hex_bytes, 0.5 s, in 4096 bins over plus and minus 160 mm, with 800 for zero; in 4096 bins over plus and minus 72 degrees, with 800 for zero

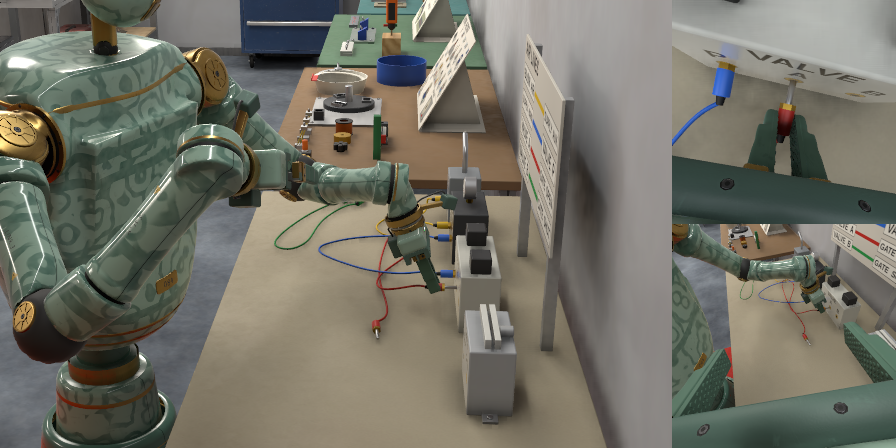R -91 461 1316, 27 40 88, 96 -13 -24, 110. L 177 799 1698, 39 92 -2, -6 0 -100, 14. Base. Camera 851, 0 37 93, 100 0 0

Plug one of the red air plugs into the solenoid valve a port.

80080080080080080000084C804824800800800FFF800800800
